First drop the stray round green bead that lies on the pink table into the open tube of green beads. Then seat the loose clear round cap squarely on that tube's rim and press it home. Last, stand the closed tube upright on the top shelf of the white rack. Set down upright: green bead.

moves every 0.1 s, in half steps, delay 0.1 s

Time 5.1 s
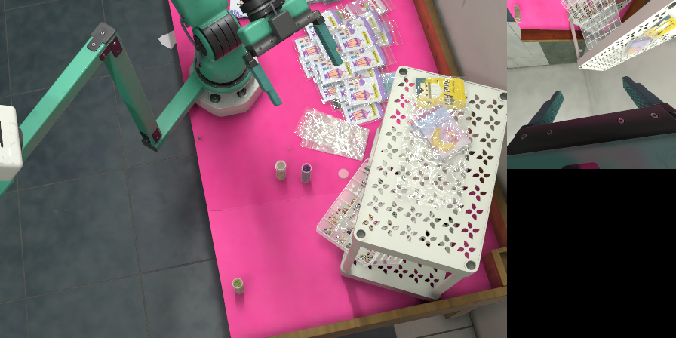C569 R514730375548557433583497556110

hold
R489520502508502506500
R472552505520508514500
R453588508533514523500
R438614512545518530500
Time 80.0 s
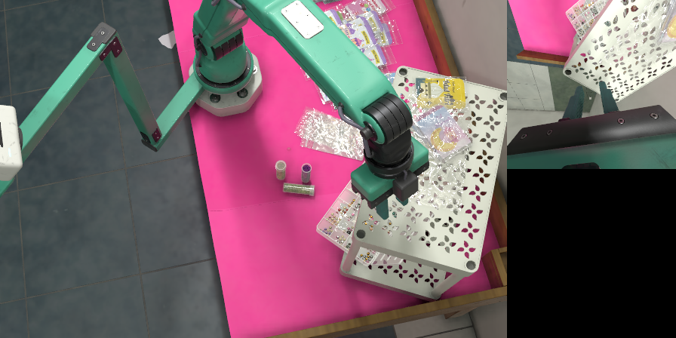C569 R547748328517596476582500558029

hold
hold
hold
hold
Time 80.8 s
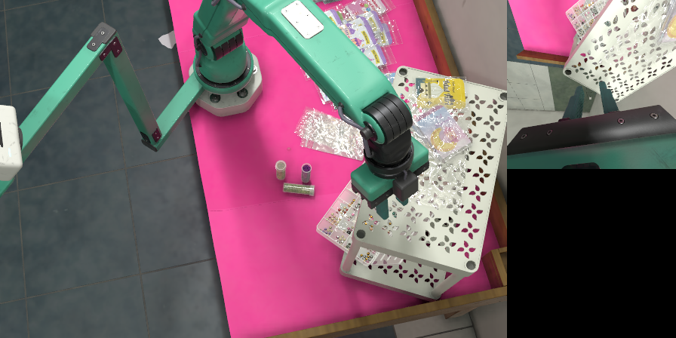C569 R547748328517596476582500558029

hold
hold
hold
hold
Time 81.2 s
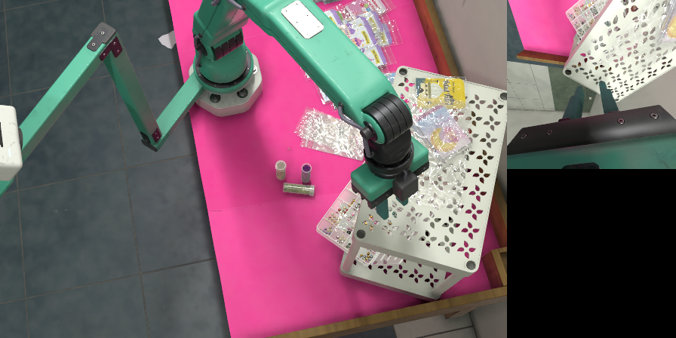C569 R547748328517596476582500558029

hold
hold
hold
hold
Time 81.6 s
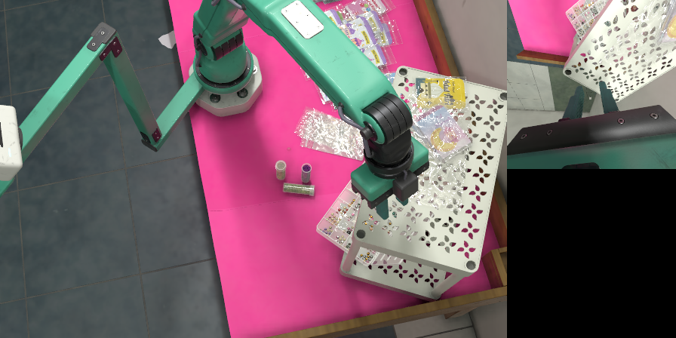C569 R547748328517596476582500558029

hold
hold
hold
hold
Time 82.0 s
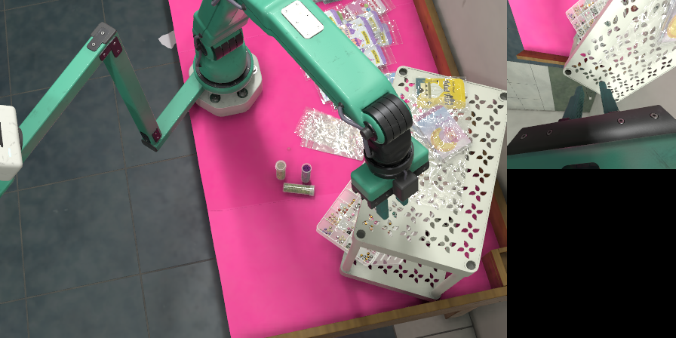C569 R547748328517596476582500558029

hold
hold
hold
hold
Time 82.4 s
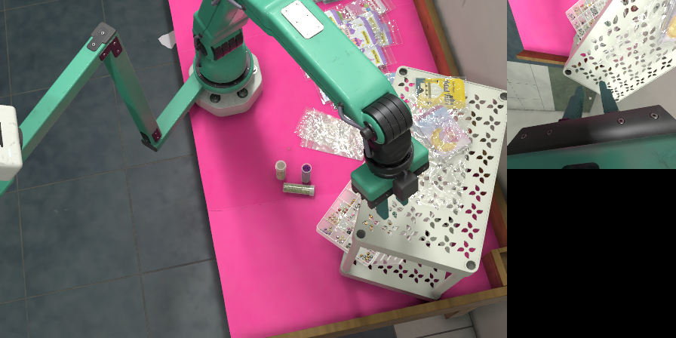C569 R547748328517596476582500558029

hold
hold
hold
hold
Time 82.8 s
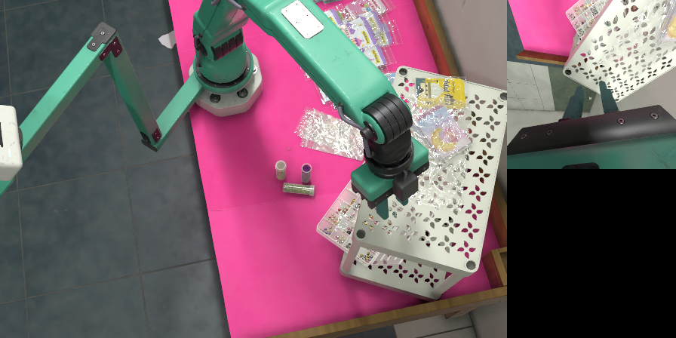C569 R547748328517596476582500558029

hold
hold
hold
hold
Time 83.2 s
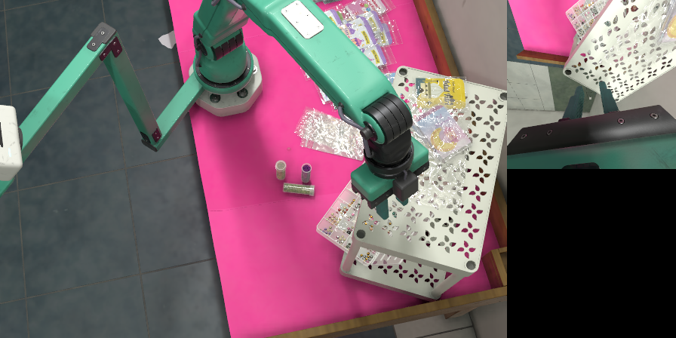C569 R547748328517596476582500558029

hold
hold
hold
hold
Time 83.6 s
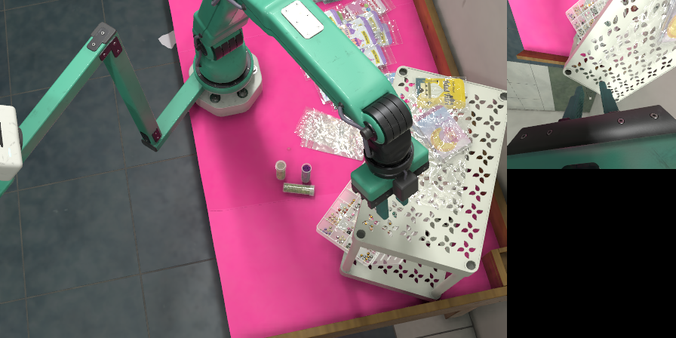C569 R547748328517596476582500558029

hold
hold
hold
hold
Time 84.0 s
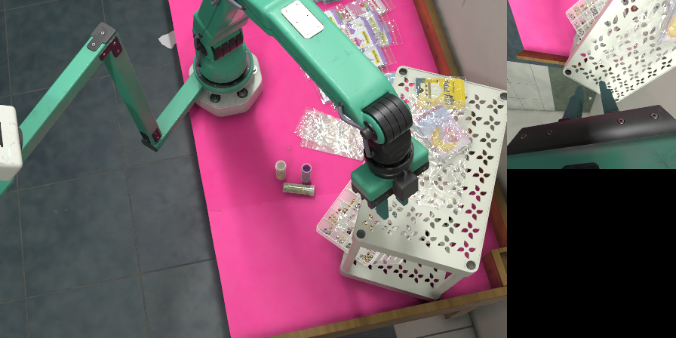C569 R547748328517596476582500558029

hold
hold
hold
hold
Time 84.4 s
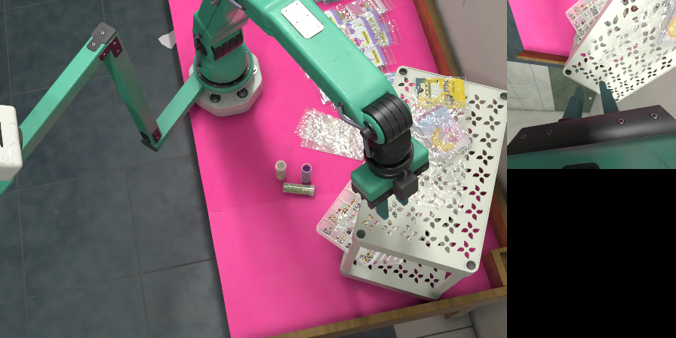C569 R547748328517596476582500558029

hold
hold
hold
hold
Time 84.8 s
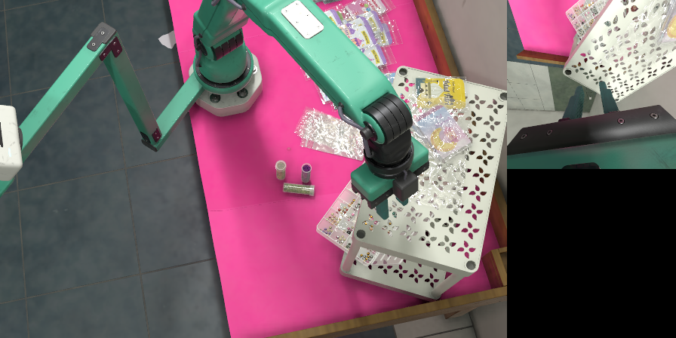C569 R547748328517596476582500558029

hold
hold
hold
hold
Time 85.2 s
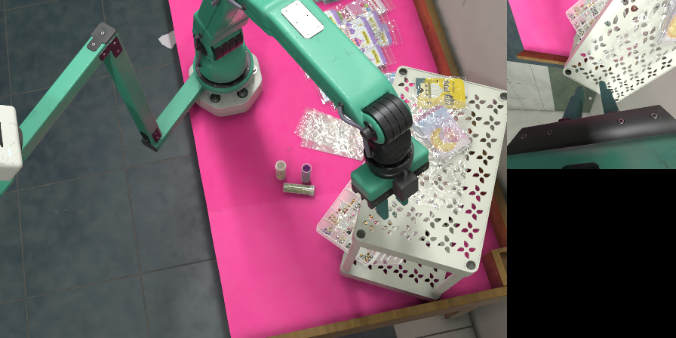C569 R547748328517596476582500558029

hold
hold
hold
hold
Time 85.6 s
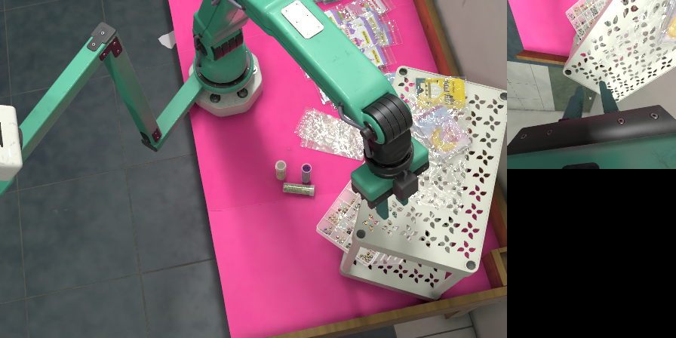C569 R547748328517596476582500558029

hold
hold
hold
hold
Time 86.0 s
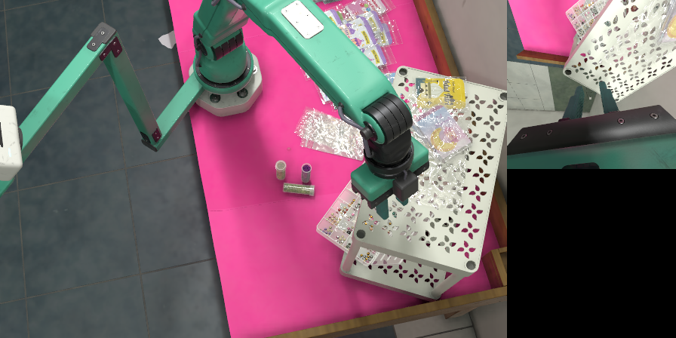C569 R547748328517596476582500558029

R469504527502496504500
R435510557504492508504
R399514591506486512500
R379520608510484514500
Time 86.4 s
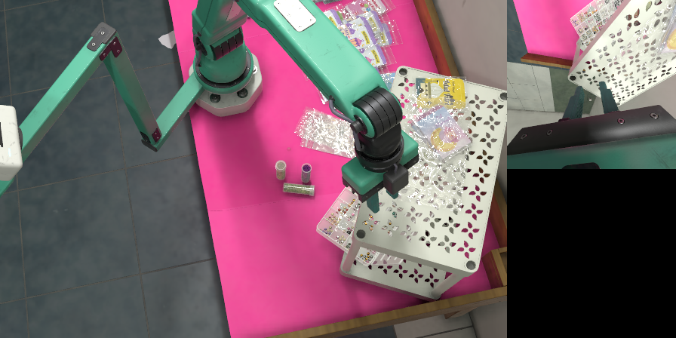C569 R541748332515596478580501560029

R372532615513480516500
R373552614516476519500
R390586601518466520500
R411620584521458519500
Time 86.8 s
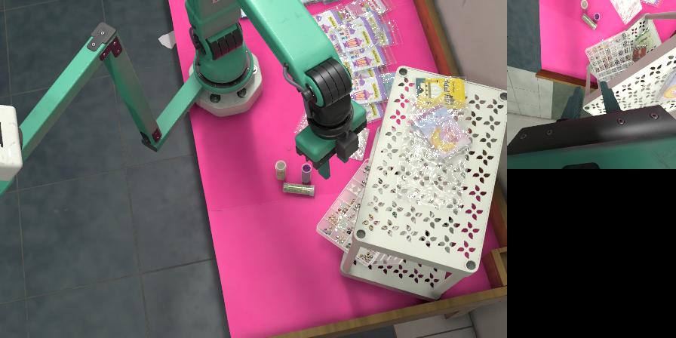C569 R522754350509598485573504568033

R440648561522452518503
R461666541523450516500
R478674528524448515500
R484678523524446512495
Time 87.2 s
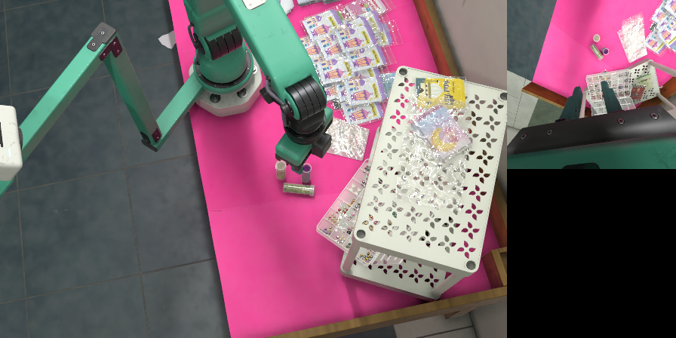C569 R513777359501600498553501585036

R488676521523446509500
R489672519521448508500
R491650516521456505500
R492622514517464504500
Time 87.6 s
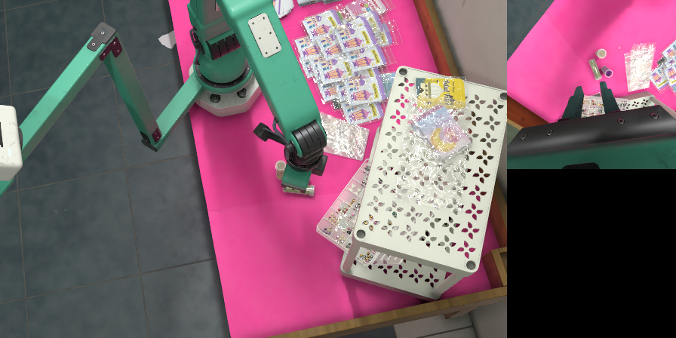C569 R510808363494599511523491597031

R496578509510476503500
hold
hold
hold
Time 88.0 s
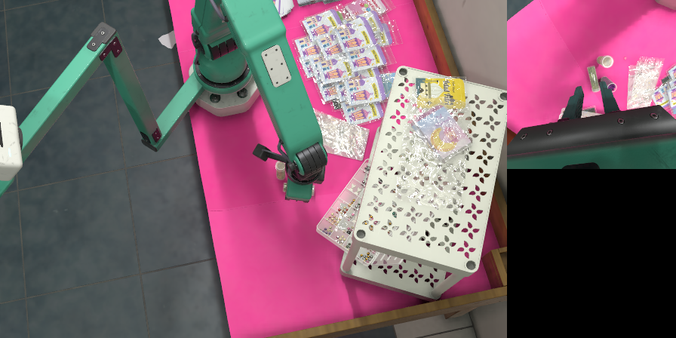C569 R510817364492599515514486598031

hold
hold
hold
hold
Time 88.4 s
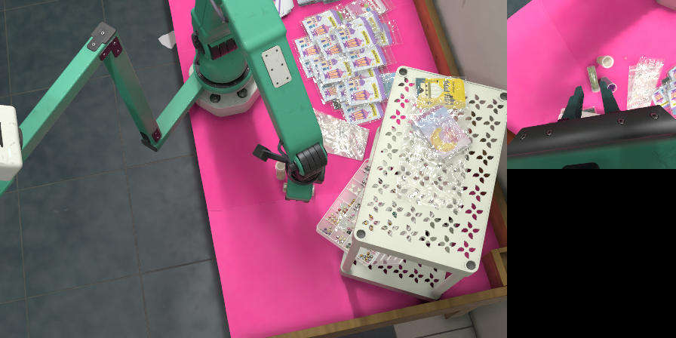C569 R510817364492599515513486598031

hold
hold
hold
hold
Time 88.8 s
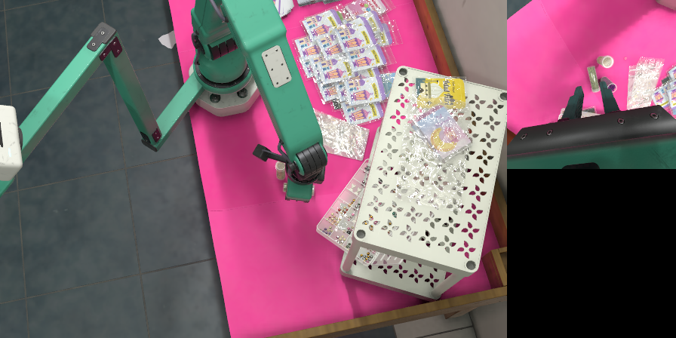C569 R510817364492599515513486598031

hold
hold
hold
hold
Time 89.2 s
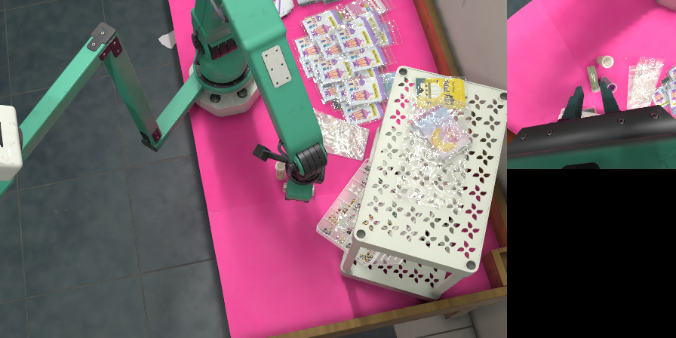C569 R510817364492599515513486598031

hold
hold
hold
hold
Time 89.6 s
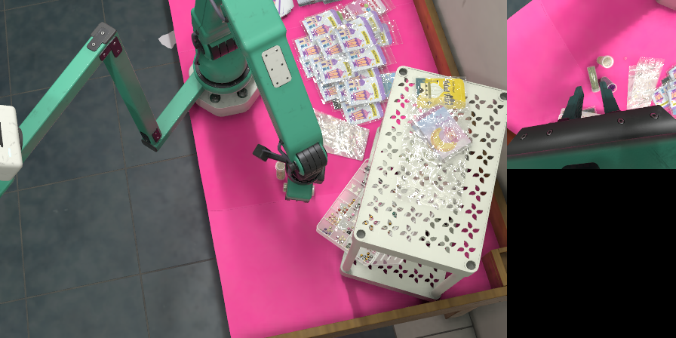C569 R510817364492599515513486598031

hold
hold
hold
hold
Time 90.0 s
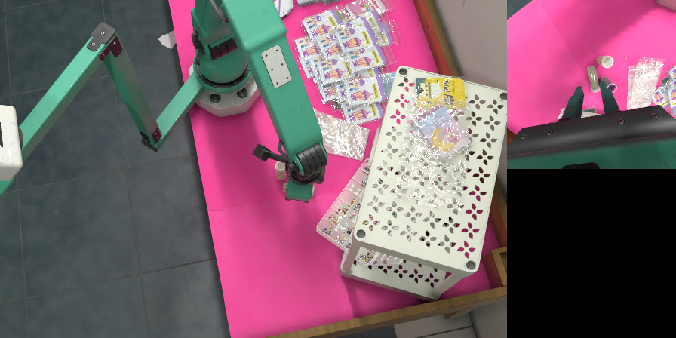C569 R510817364492599515513486598031

hold
hold
hold
hold
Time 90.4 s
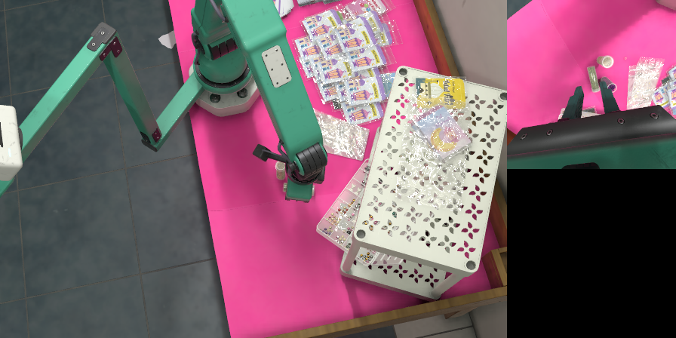C569 R510817364492599515513486598031

hold
hold
hold
hold
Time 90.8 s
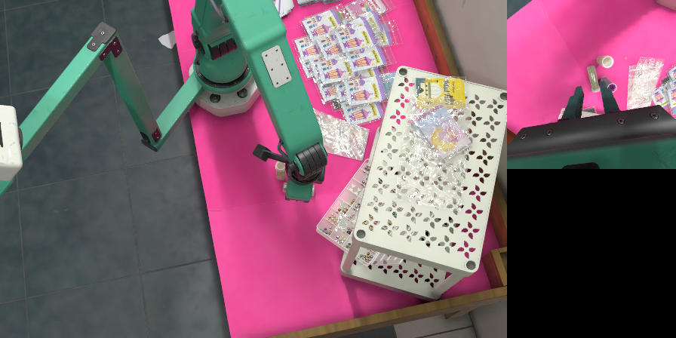C569 R510817364492599515513486598031

hold
hold
hold
hold
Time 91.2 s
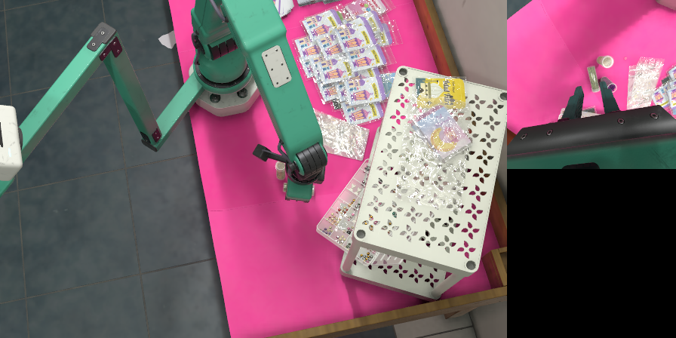C569 R510817364492599515513486598031

hold
hold
hold
hold
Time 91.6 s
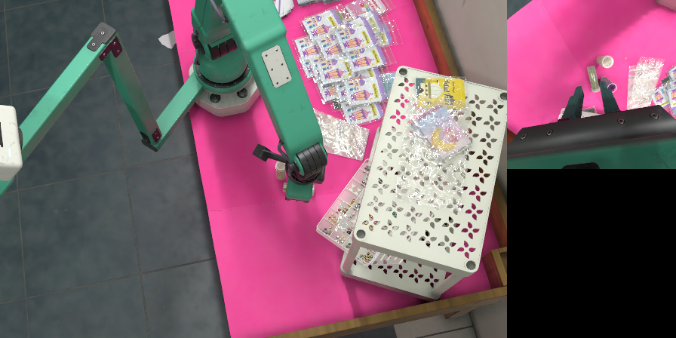C569 R510817364492599515513486598031

hold
hold
hold
hold
